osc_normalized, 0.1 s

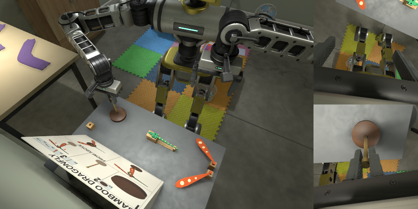R 363 -250 910, 0 0 -100, 0 -100 0, 13. L 313 137 1092, 0 0 -100, 0 -100 0, 110. Base. Camera 726 102 1526, -54 -21 -82, -34 94 -1

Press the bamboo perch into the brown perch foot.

[0.000, -0.003, -0.015, 0.000, 0.000, 0.000, 1.00, 0.000, 0.000, 0.000, 0.000, 0.000, 0.000, -1.00, 0.000, 0.000, 0.000]
